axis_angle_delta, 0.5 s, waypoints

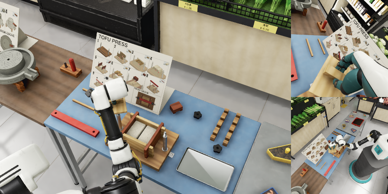R 554 -287 217, 6 3 -100, 98 -18 5, 18, tips 15 31 123, 24 65 125, 6 65 124, -10 42 56, -22 42 51. Base. Camera -306 -168 1228, 62 -19 -76, -34 -94 -4

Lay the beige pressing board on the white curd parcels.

position: -3.8 -2.0 -0.9; rotation: 0.06 -0.04 1.00 18.9; gripper: 0.4; thumb: 0.3 2.4 -0.9; index: -0.2 -1.2 -0.4; middle: -0.1 -1.2 -0.5; ring: 0.0 -0.1 0.0; little: 0.1 -0.1 0.0
base: 0.0 0.0 0.0
